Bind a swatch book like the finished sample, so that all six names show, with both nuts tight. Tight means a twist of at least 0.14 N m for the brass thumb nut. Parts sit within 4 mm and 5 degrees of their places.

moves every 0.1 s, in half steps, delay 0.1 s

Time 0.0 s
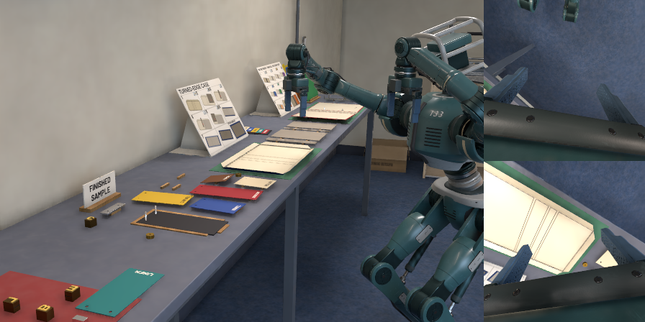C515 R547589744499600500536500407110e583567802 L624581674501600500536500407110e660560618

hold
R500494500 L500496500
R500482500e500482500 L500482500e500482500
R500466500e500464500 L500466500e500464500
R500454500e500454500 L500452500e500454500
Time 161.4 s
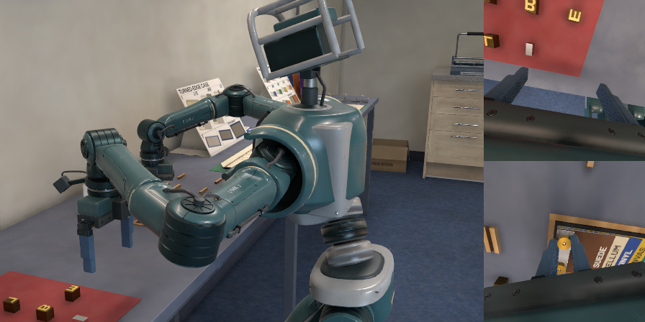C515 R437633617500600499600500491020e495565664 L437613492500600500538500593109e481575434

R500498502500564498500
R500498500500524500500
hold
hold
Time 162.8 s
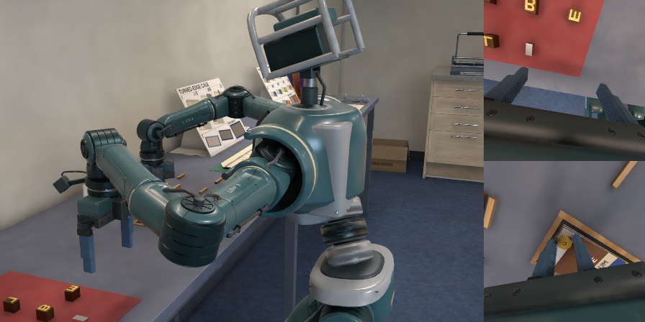C515 R437633617500600500586500551027e495566664 L437613492500600500538500593109e481575434

R500500502498382500500
R500500500498380502500
R500502500498382502500
R500502500500382500500
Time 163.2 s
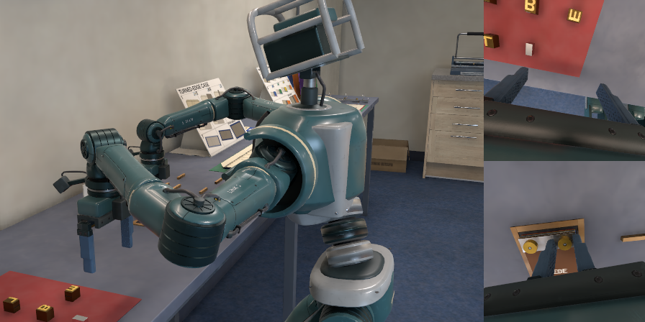C515 R437633617500600499515501599027e495567665 L437613492500600500538500593109e481576434

R500500500500382500500
R500500500498382500500
R500500500498382500500e500498500
R500500500500384500500
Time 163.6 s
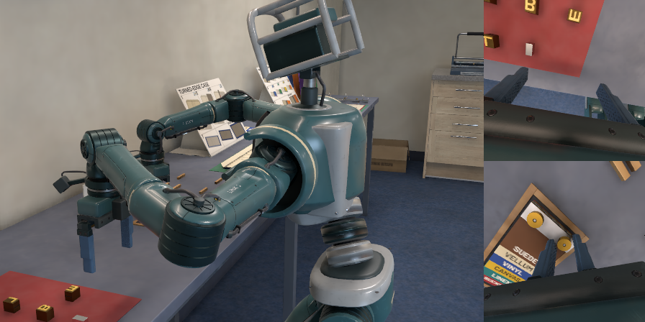C515 R437634617500600499433501574027e495570665 L437613492500600500538500593109e481576434

R500498500500382500500
R502500500498382500500
R500500500498380500500
R500500500498382500500
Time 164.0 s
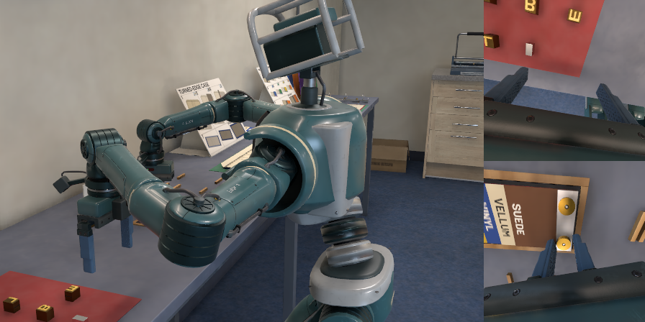C515 R437633617500600500400500496027e495570665 L437613492500600500538500593109e481575434

R500500500498384500500
R500500500500382500500
R500500500500382500500
R500500500498384500500e500498500
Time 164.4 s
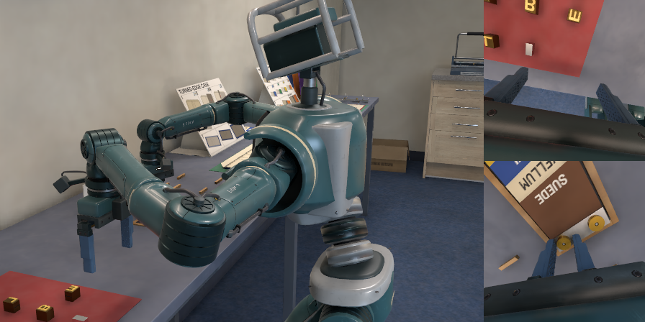C515 R437633617500600500440500420027e495572665 L437613492500600500538500593109e481575434

R500502500498382500500
R500500500500380500500
R500500500500410500500
R500500500500456500500
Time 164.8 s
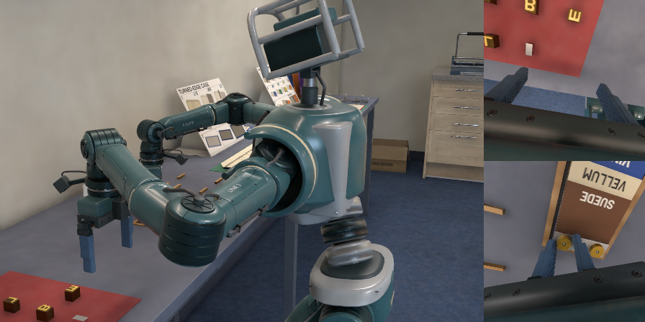C515 R437634617500600500524500403027e495572665 L437613492500600500538500593109e481575434

R500500500500488500500
hold
hold
R500500500500540500483
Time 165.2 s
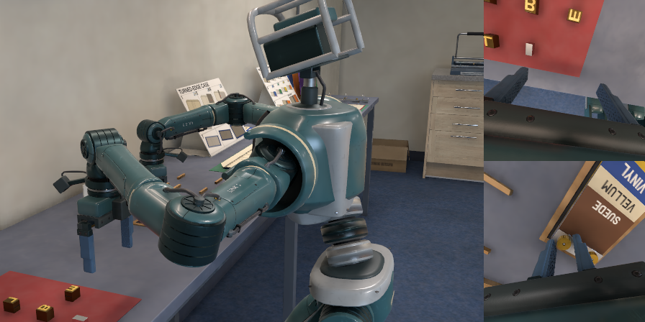C515 R437634617500600500543500410027e495572665 L437613492500600500538500593109e481575434

R500500500500578500500
R500500500500592500500
R500500500500594500500
R500500500502592500500e500488498
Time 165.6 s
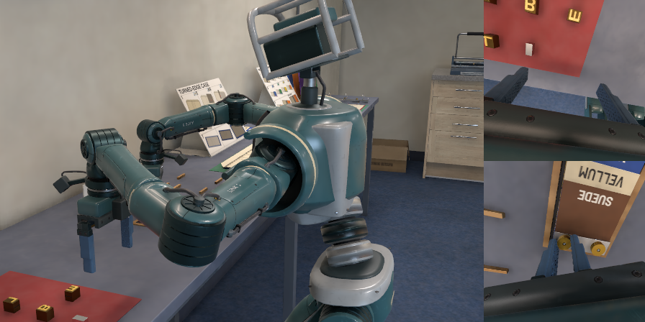C515 R437634617500600499498499400020e495572665 L437613492500600500538500593109e481575434

R500500500502594500500
R500500500502594500500
R500500500500594500500
R500500498500592500500
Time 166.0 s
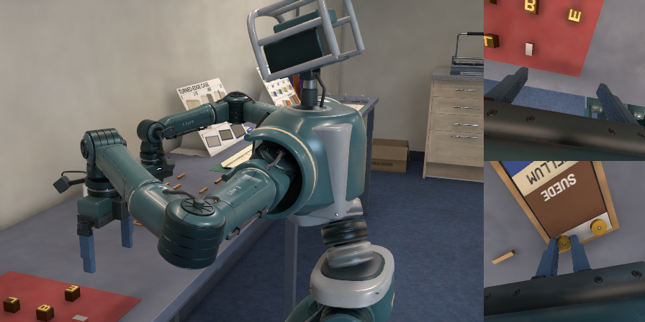C515 R437634617500600500435500424020e495571665 L437613492500600500538500593109e481576434

R500500498502592500500
R500500500502594500500
R500500500500588500500
R500500500500554500500
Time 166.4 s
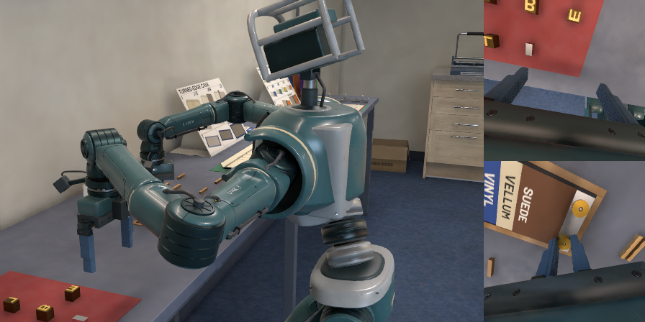C515 R437634617500600500401500484020e495570665 L437613492500600500538500593109e481576434

hold
hold
hold
R498500500500546498500
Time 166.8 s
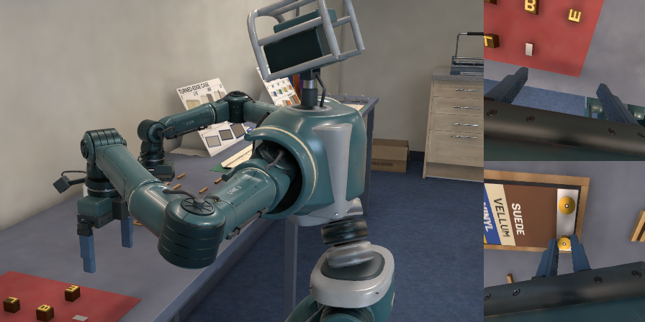C515 R437634617500600500400500508020e495570665 L437613492500600500538500593109e481576434

R498500500500590498500
R498500500502608500500e497486496
R498500500502610500500
R498498500502610500500
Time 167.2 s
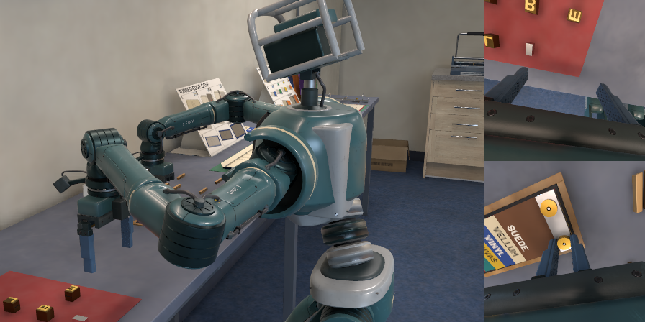C515 R437634617500600499418501557020e495569665 L437613492500600500538500593109e481576434

R498498500502606500500
R498498500500580502500
R500500500500496500500 L500500500
hold
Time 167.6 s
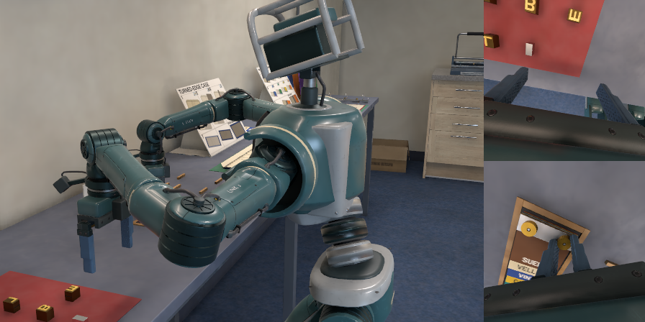C515 R437634617500600499475501597020e495568665 L437613492500600500538500593109e481575434

hold
hold
hold
R500500500500544500500
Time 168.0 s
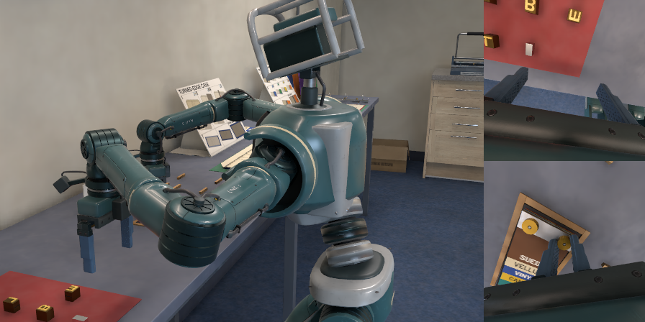C515 R437634617501600500462501593020e495569665 L437613492500600500538500593109e481575434

R500500500502584500500
R500500500502564500500
R500500500500524500500
hold
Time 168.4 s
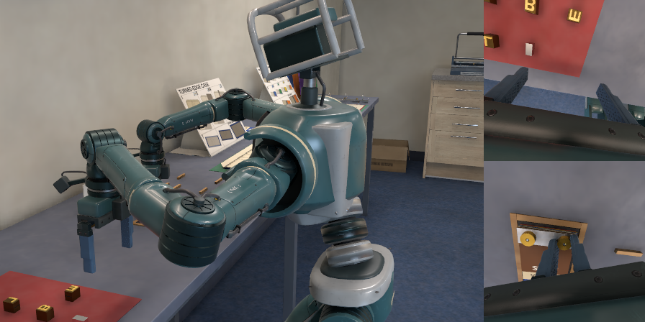C515 R437634617501600500501500600020e495568664 L437613492500600500538500593109e481575434

hold
R500500500500502500515
R500500500500502500512
hold
hold
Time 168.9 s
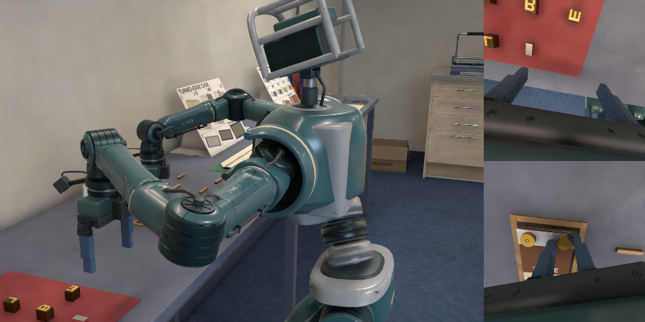C515 R437634617501600500503500600032e495568664 L437613492500600500538500593109e481575434

hold
hold
R506472503
R515446508
R539434521
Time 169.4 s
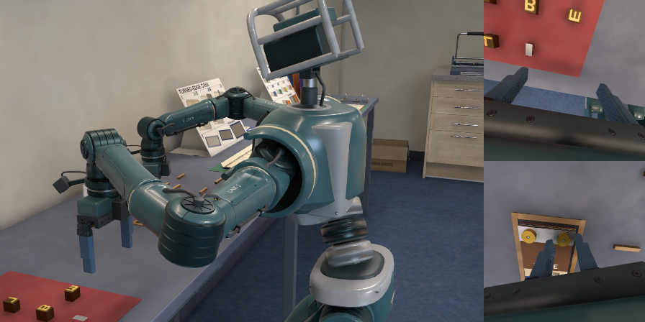C515 R438630618501600500503500600032e495567665 L437613492500600500538500593109e481576434

R563438536500500500538
R579446546e574472553
R585454549500500500500e584476553
R581462546e581486546
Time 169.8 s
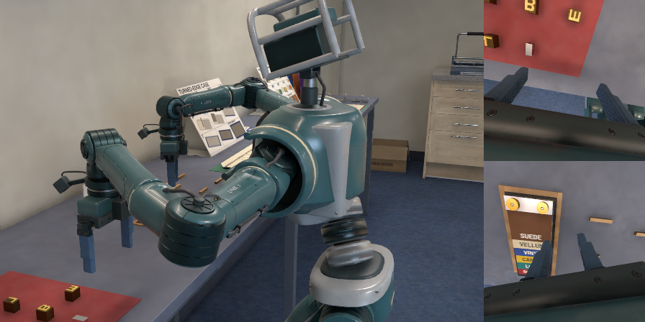C515 R452617626500600500503500600045e507561674 L437613492500600500538500593109e481575434

R574468542e578490538
R559476532
R544482524
R522490513
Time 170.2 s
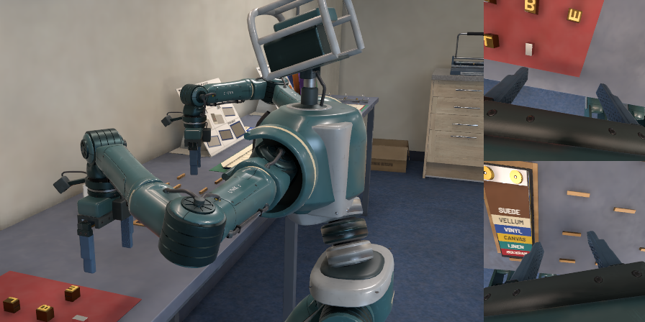C515 R466611634500600500503500600070e523558682 L437613492500600500538500593109e481576434

hold
hold
hold
hold
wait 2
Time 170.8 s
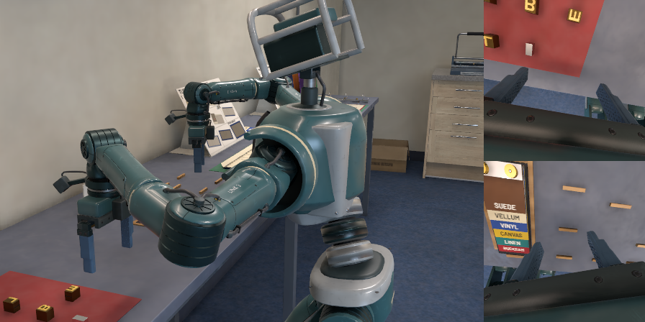C515 R468610635500600500503500600070e526558683 L437613492500600500538500593109e481576434

hold
hold
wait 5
R502500500
hold
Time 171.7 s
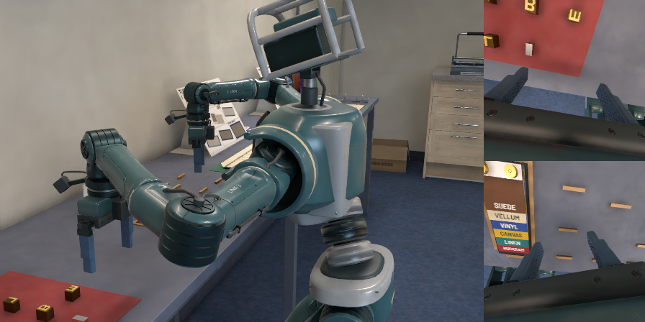C515 R468610635500600500503500600070e526558683 L437613492500600500538500593109e481576434

R500500500
done
